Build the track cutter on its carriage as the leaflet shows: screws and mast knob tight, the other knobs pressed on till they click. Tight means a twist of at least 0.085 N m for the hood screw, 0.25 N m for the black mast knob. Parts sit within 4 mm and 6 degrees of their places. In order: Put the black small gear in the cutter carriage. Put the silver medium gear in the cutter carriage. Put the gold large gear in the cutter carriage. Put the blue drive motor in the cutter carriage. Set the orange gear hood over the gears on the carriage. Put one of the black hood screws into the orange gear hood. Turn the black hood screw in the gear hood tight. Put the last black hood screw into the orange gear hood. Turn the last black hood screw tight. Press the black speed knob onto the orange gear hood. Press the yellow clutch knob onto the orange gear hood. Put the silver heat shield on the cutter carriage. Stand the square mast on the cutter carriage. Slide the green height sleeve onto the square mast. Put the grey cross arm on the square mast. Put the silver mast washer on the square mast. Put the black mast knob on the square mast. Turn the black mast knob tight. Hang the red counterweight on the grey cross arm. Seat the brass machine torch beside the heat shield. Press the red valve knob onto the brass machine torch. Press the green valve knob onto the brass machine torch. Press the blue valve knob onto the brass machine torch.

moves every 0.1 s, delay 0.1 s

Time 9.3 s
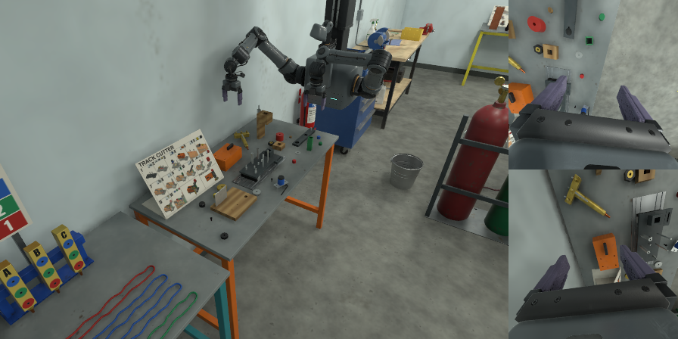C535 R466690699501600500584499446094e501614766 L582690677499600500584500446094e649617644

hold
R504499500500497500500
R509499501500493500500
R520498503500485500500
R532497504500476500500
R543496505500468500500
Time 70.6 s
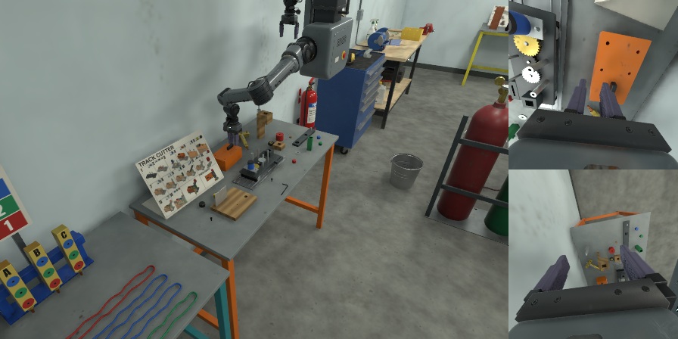C535 R554624804501600500584500445094e629546822 L466735658501600502414500551028e505636600

L481504528499499501500e482518525
L488505519e487510518
L494507509e492504510
L497507503e496501504
L500505500e498500502
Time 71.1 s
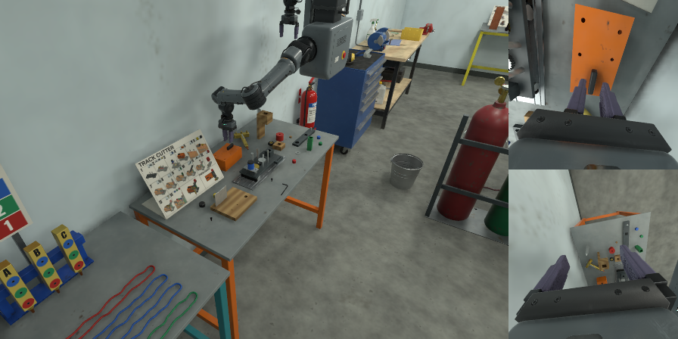C535 R554624804501600500584500445094e629545822 L459738669501600500413500550028e498646612

L500503500
L500502500
L500501500
hold
hold
L500503500
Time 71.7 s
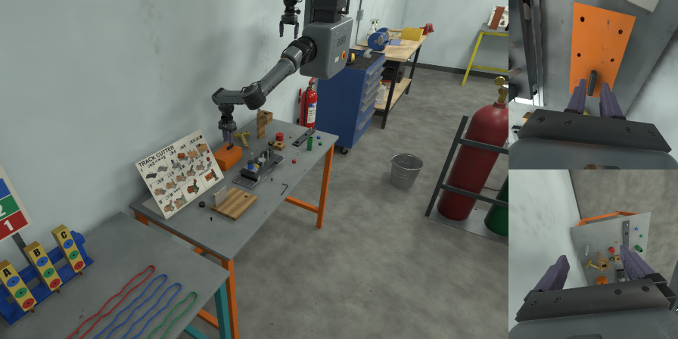C535 R554624804500600500584500445094e629545822 L459739669500600500413500550028e498646612

L500507500
L501514500
L500519500500499500500
L500520500
L500519500
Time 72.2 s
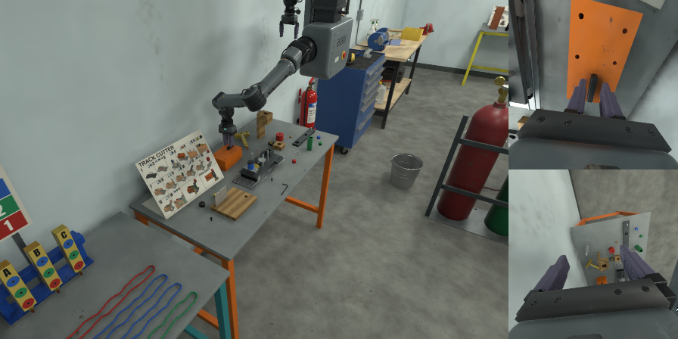C535 R554624804500600500584500445094e629545822 L459746669501600500413500549028e498649613

L500514499
L500508500
L499503499
hold
L500500500
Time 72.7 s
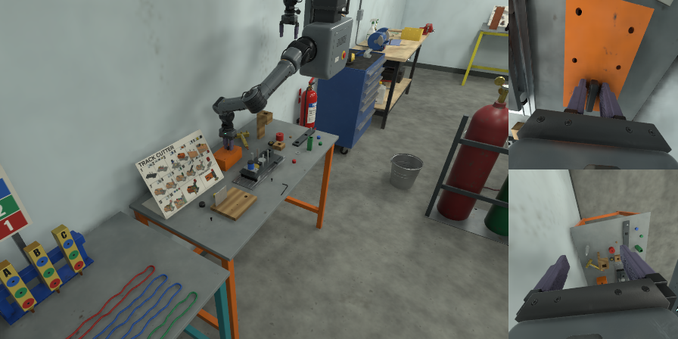C535 R554624804500600500584500445094e629545822 L458751669500600500413500549028e499652615

L500500501500500500472
hold
hold
hold
hold
hold
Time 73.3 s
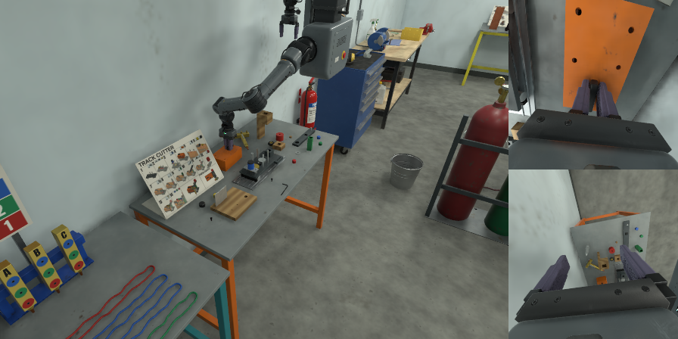C535 R554624804500600500584500445094e629545822 L459751669501600500413500549014e499652615

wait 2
L500495500
L500489500
L498477499
L498466499
L499460498500503500500
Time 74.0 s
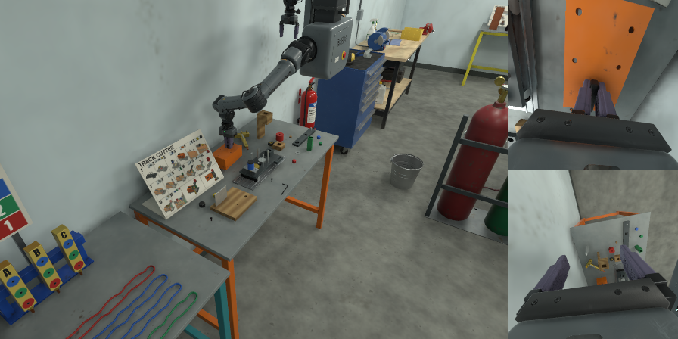C535 R554624804501600500584499445094e629546822 L459747669501600501413500549014e498650613

L502460497500507500500e494472490
L506466493499515500500e496469487
L509473488499523500500
L514481484500532500500
L516487481500539500500
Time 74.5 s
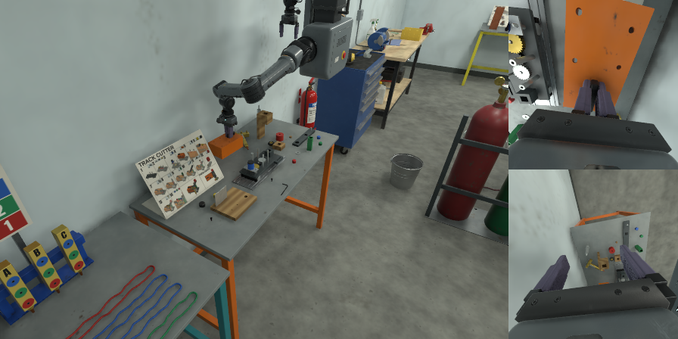C535 R554624804500600500584499445094e629546822 L461728666501600500426500567014e497636607

L517489480500542500500
L517488480500542500500
L517488479499542501500
L517489479499542501500
L517489479500542500500
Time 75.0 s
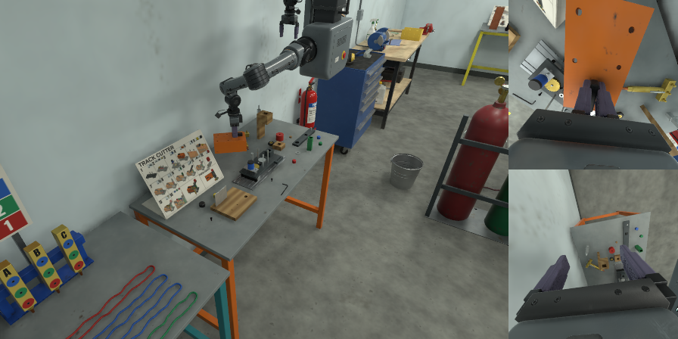C535 R554624804500600500584500445094e629546822 L471722656501600500496500600014e501616599

L516489480500542500500
L517489480500543501500
L518489480500543500500
L517489480500542500500
L516489480500542500500
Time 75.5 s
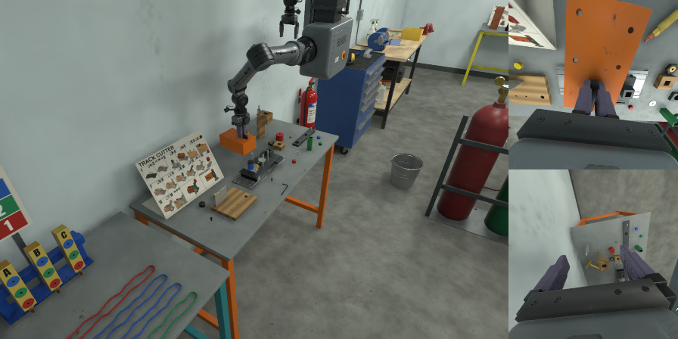C535 R554624804500600500584499445094e629546822 L481717644501600499571500571014e505595598

L517490479500543500500
L517490480500543500500
L517489480500542501500
L517490480501541500500
L516494482500537500500
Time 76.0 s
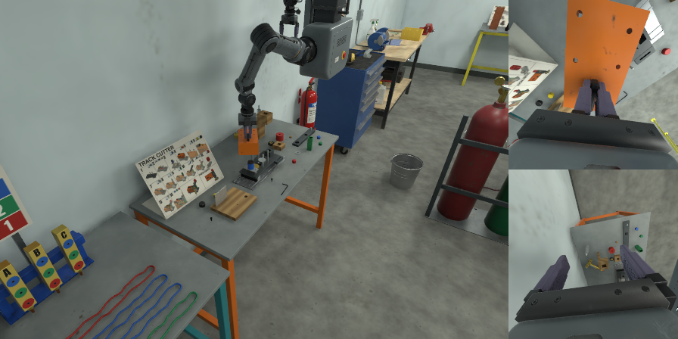C535 R554624804500600500584500445094e629546822 L490712633499600499600501496014e510577601

L513500485500532500500
L510510489500523500500
L506520493501513500500
L503528498501506499500
L500531500
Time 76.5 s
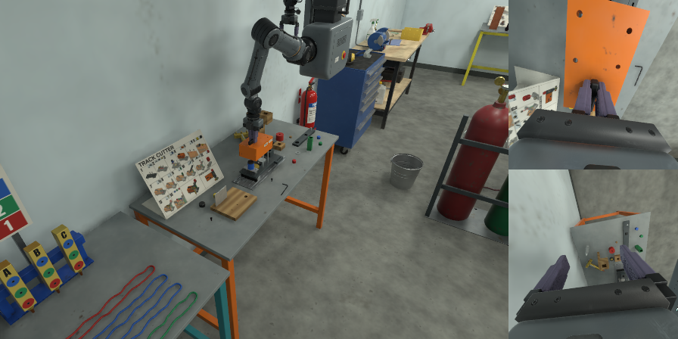C535 R554624804500600500584500445094e629546822 L497716626499600500585501447014e510575602

L500531500500500500500
L500528499
L500520500
L500511500
hold
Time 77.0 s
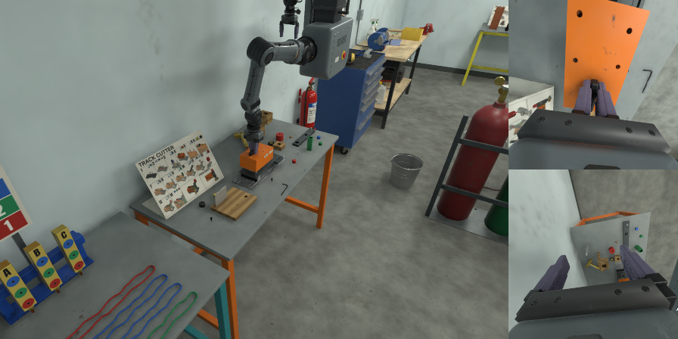C535 R554624804501600500584500445094e629546822 L497732625499600500584500446014e506592598

L500499500
L499498500
hold
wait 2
L500499500501501499500
L499500500502501498500
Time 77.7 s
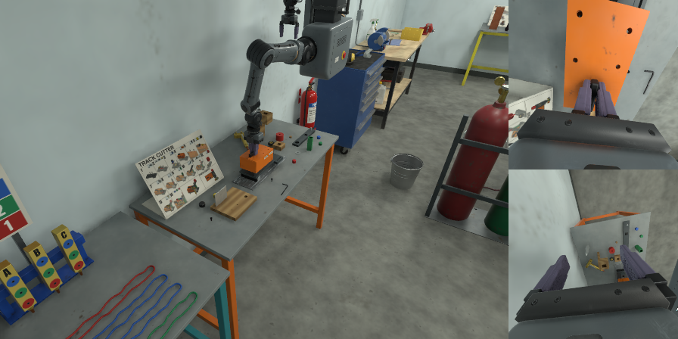C535 R554624804500600500584500445094e629546822 L497734626499600500584500446014e505593598

L499502500503500498500
L500503501503500498500
L500503500
L500503500
L500503500
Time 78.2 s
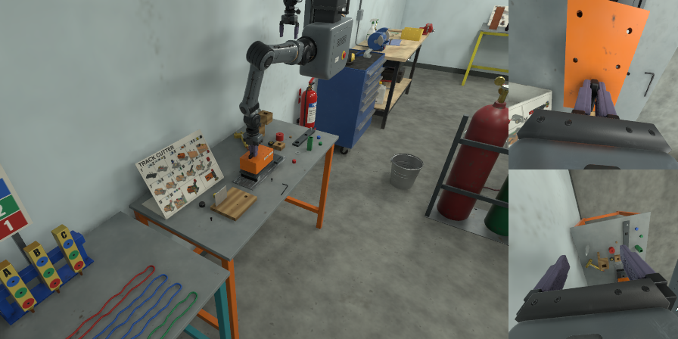C535 R554624804500600500584500445094e629546822 L497736626502600503584500445014e505595598

L500504500
L500504500
L500503500
L500503500
L500502500
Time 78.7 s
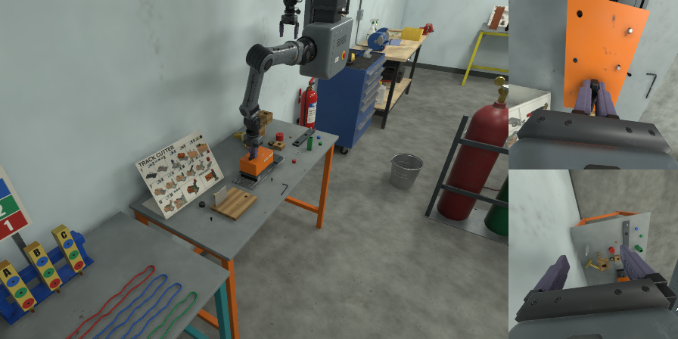C535 R554624804500600500584500445094e629546822 L497739626502600503584500445014e505598597

L500501500
hold
hold
L500499500
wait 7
L500500500500500500515
L500500500500500500508
hold
hold
hold
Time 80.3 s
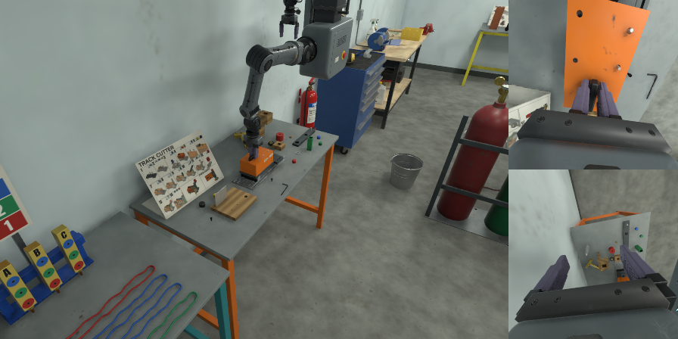C535 R554624804500600500584500445094e629546822 L497739626502600503584500445026e505599597

hold
hold
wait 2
L500497500
L500493500
L500485500
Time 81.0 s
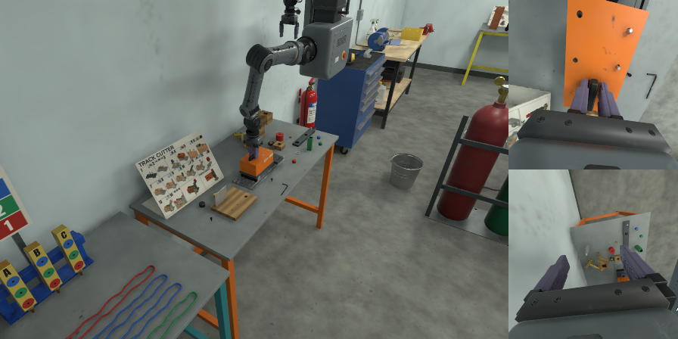C535 R554624804500600500584500445094e629546822 L497738626502600503584500445022e505598597

L499478500
L498473495
L496471489
L493472478
L489474468
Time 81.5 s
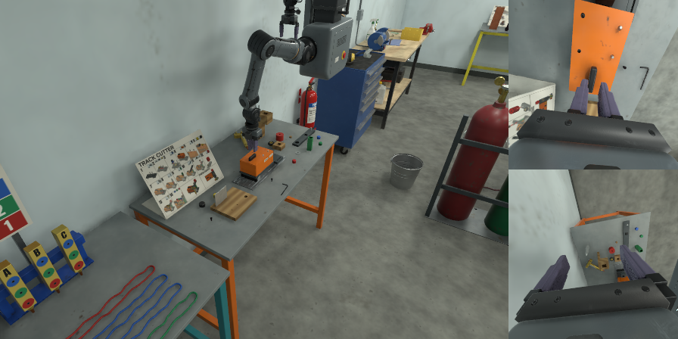C535 R554624804500600500584500445094e629546822 L495723621502600503584500445022e508581601

L485476459
L483477453e505477510
L483477451e495479517
L484477452e489483520
L485479458e490489515
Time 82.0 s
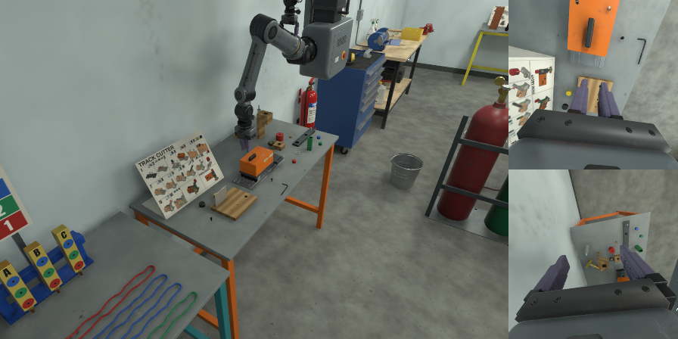C535 R554624804500600500584500445094e629546822 L486710596502600504584500445022e508569608

L487482464e494495509
L491488474e496498505
L495493484
L497497493
hold
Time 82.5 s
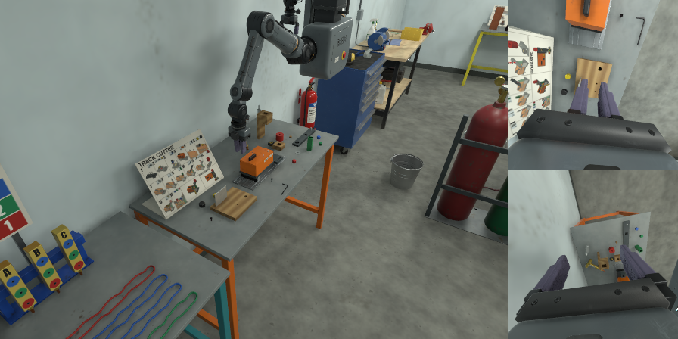C535 R554624804500600500584500445094e629546822 L482704584502600504584500445022e506567611

hold
hold
R500503500e500503500 L500503500e499503500
R500508500e500508500 L500508500e499508500
R500513500e500514500 L500513500e500513500
R500518500e500518500 L500518500e500518500
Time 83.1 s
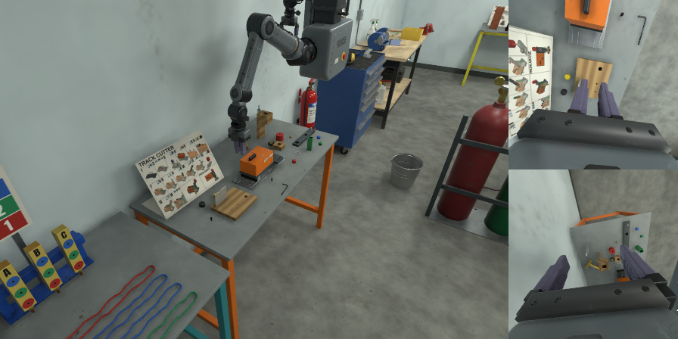C535 R554626804500600500584500445094e629547822 L482707583502600504584500445022e506569611

R500522500e500521501 L500522500e499522499
R500525500e499522502 L500525500e499524498
R500524500e500521501 L500524500e499523499
R500521500e500520500 L500521500e500521500
R500519500e500520500 L500520500e500520500
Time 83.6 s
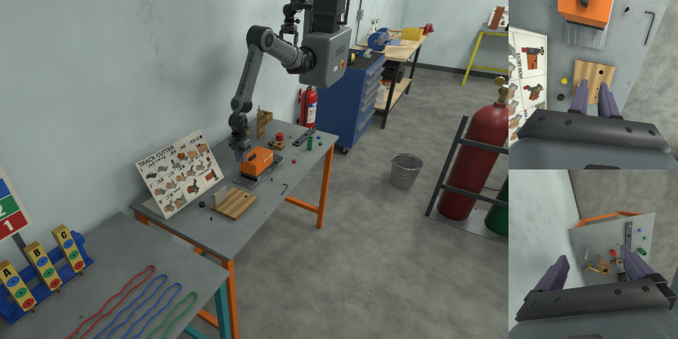C535 R554639804501600500584499445094e629558822 L482719583502600504584500445022e505581610

R500520500e500520500 L500520500e500520500
R500520500e501520500 L500519500e500520500
R500520500e500520500 L500520500e500520500
R500519500e500520500 L500519500e500520500
R500519500e500520500 L500520500e500520500
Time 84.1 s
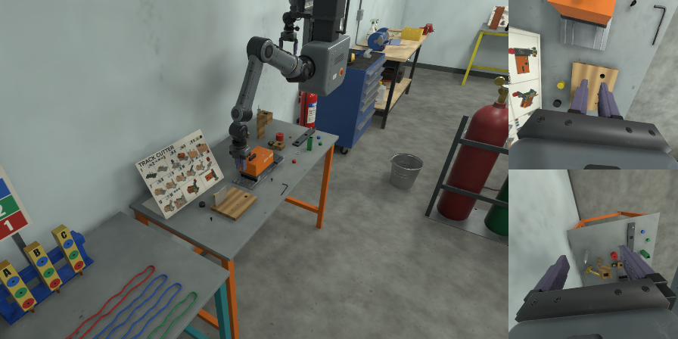C535 R554650804501600500584499445094e629569822 L482730583502600504584500445022e505592610

R500520500e500520500 L500520500e500520500
R500519500e500520499 L500519500e500520500
R500520500e500520500 L500520500e500520500
R500520500e500520500 L500520500e500520500
R500520500e500520500 L500520500e500520500
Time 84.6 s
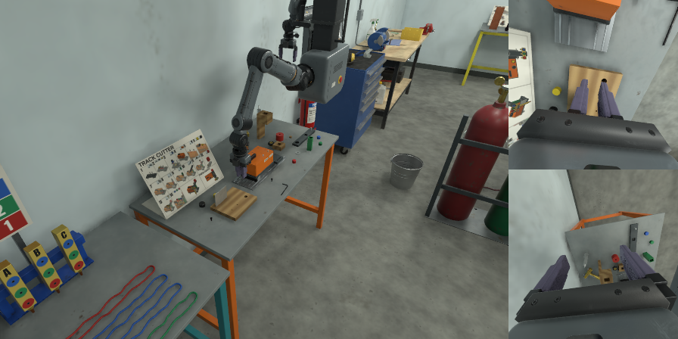C535 R554662804500600500584499445094e629583822 L482742583502600503584500445022e505605610

R500519500e500520500 L500519500e500520500
R500520500e500520500 L500520500e500520500
R500520500e500520500 L500520500e500520500
R500517500e501519499 L500517500e501518501
R500512500e502516497 L500511500e502513503
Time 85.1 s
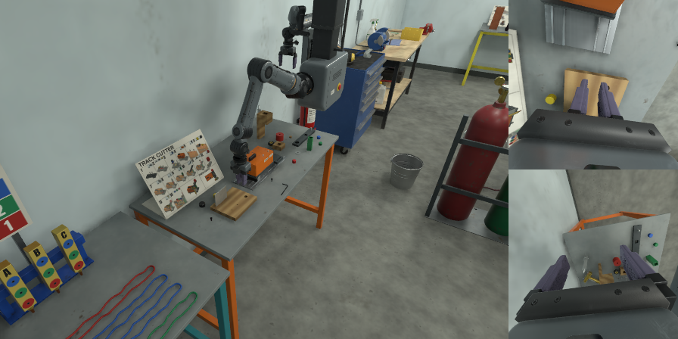C535 R554672804501600500584499445094e629592822 L482752583502600504584500445022e506614610

R500506500e501509498 L500506500e501507502
hold
hold
hold
hold
hold
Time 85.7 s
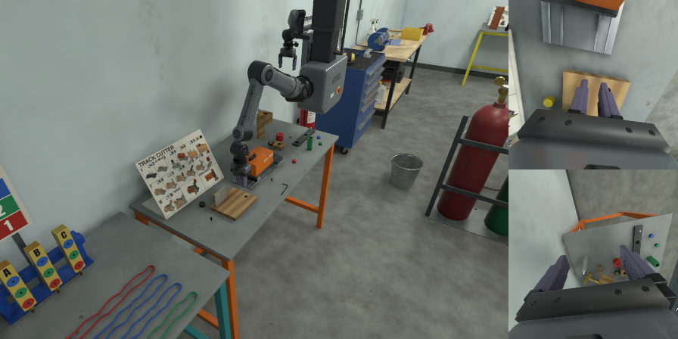C535 R554674804500600500584500445094e629596822 L482754584502600503584500445022e506618611

L500497500
L500492500e497494508
L500484500e496488515
L500478500e500484515
L498475496500495500500
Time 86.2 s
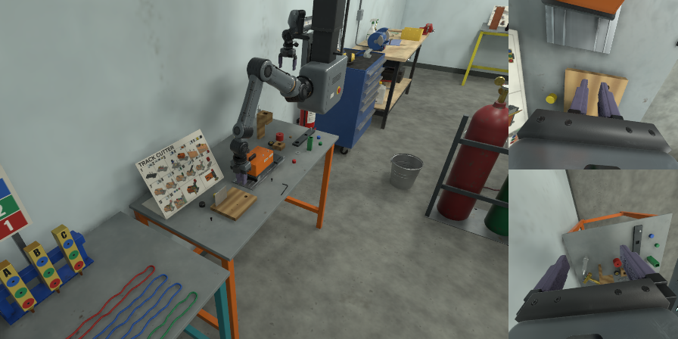C535 R554674804500600500584499445094e629596822 L482749584502600503584500445022e505615614

L494476492501489500500
L488483485502479501500
L483491479502470502500
L480498474503463502500
L478501471503459502504
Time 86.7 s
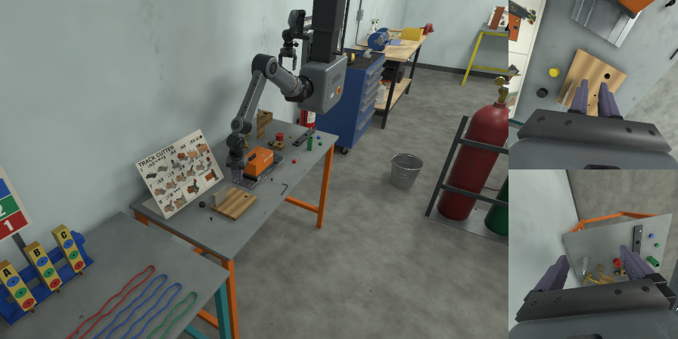C535 R554674804500600500584500445094e629596822 L474740575497600507599503488022e512612611

L477502470503457502500
L476502470502456503500
L477502469502456503500
L477502469503457503497
L476502469503457502500
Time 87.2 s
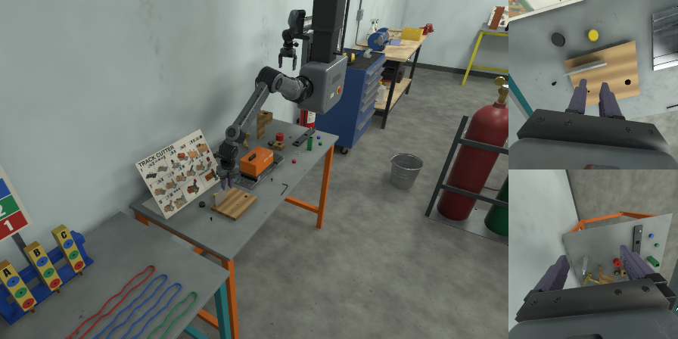C535 R554674804500600500584500445094e629596822 L463741560488599507581506559026e516622601

L475502469502456502500
L475502469502456503500
L477502469502457503500
L479503469502459502500
L480506472502463502500
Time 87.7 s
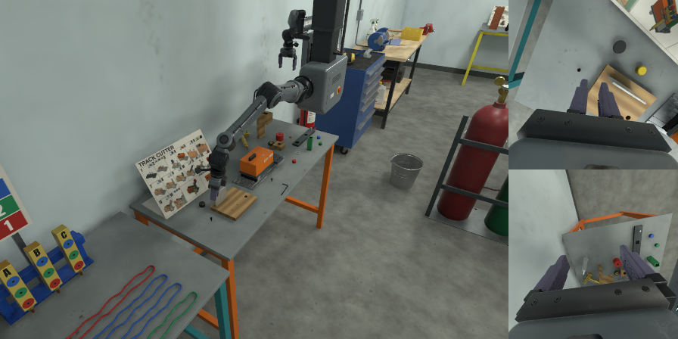C535 R554674804500600500584500445094e629596822 L449742543482598499511503599023e515637594

L485513479501471502500
L490519486500480501500
L495524492500490500500
L498525497500497500500
L500520499499499500500
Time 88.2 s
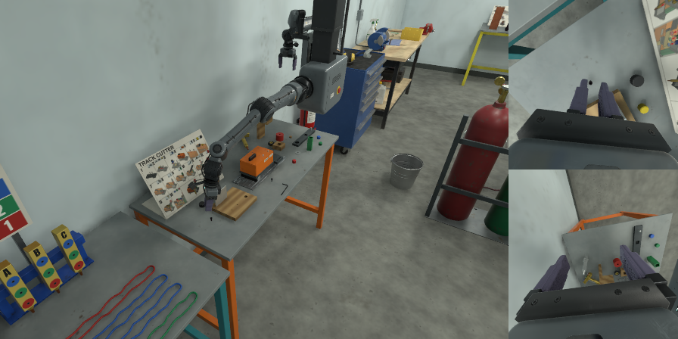C535 R553674804500600500584500445094e629596822 L443751534481598495471500596023e508655595

L499512500
L499505500
L500502500
hold
hold
L500502500
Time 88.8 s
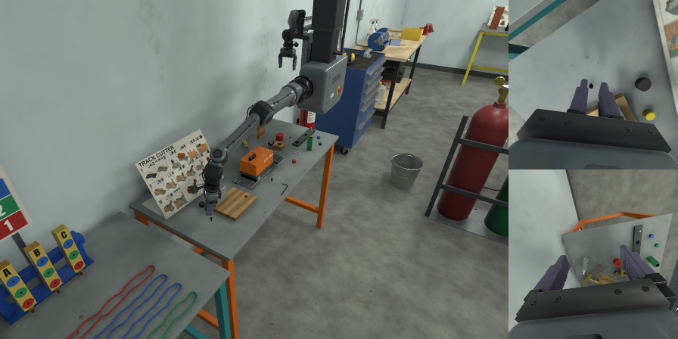C535 R554674804500600500584500445094e629596822 L443756534481598494471501596023e507659595

L500506500
L500512500
L500516500500500501500
L501517500
L501516500
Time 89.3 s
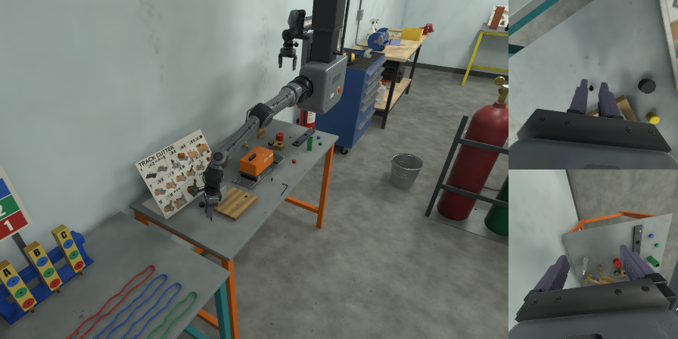C535 R554674804500600500584500445094e629596822 L443762534481598494471500596023e506664595

L500511499
L500507499
L500503499
hold
hold
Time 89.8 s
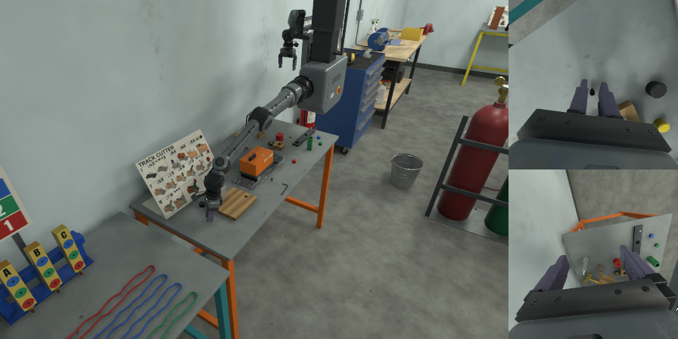C535 R554674804500600500584500445094e629596822 L443766534481598494471500596023e505667596

L500500500500500500477
hold
hold
hold
hold
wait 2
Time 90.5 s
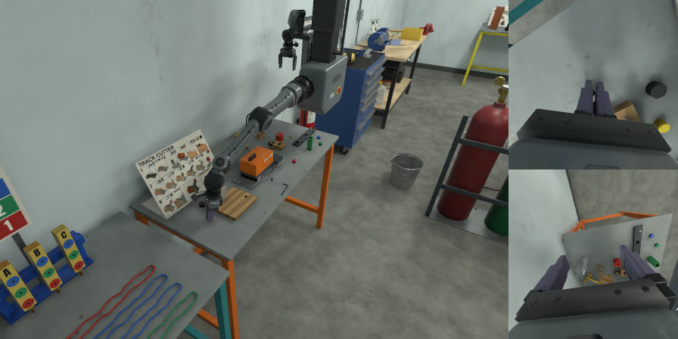C535 R554674804500600500584500445094e629596822 L443766534481598494471500596009e505667596

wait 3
L500498500
L500497500
L500494500
L500493500
L500491500
L500492500
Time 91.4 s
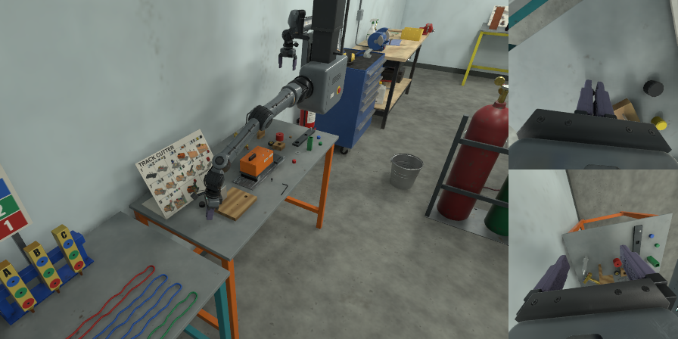C535 R554674804500600500584500445094e629596822 L443764534480598494471500596009e506665595

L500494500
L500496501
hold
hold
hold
